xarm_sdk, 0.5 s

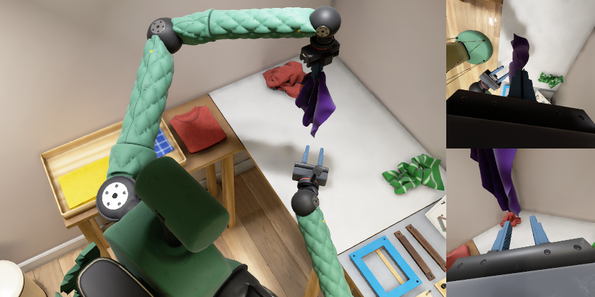R 675 -8 283, 89 46 0, 46 -89 0, 37. L 771 88 517, 0 0 -100, 94 -35 0, 2. Base. Camera -187 -426 1620, 41 40 -82, 67 -74 -4
right.set_servo_cartesian([674.8, -8.4, 283.0, -159.5, -89.8, 6.9])
right.set_gripper_position(285)
left.set_servo_cartesian([770.8, 88.1, 516.9, 179.9, 0.3, 69.3])
left.set_gripper_position(17)
base.move(0.0, 0.0, 0.0)

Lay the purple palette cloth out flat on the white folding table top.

right.set_servo_cartesian([674.6, -8.1, 283.1, -218.3, -89.7, 65.8])
right.set_gripper_position(260)
left.set_servo_cartesian([770.7, 88.1, 517.0, 179.9, 0.2, 69.2])
left.set_gripper_position(0)
